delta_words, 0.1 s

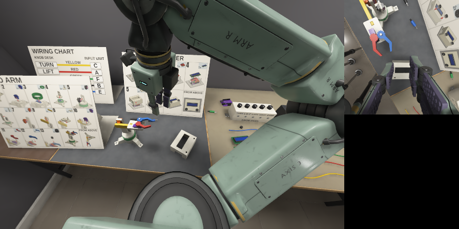R -38 239 250, -3 99 16, 49 -13 86, 28. Base. Camera 479, 0 75 67, 100 0 0

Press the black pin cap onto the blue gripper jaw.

R right 0 tipaway 0 B501470500
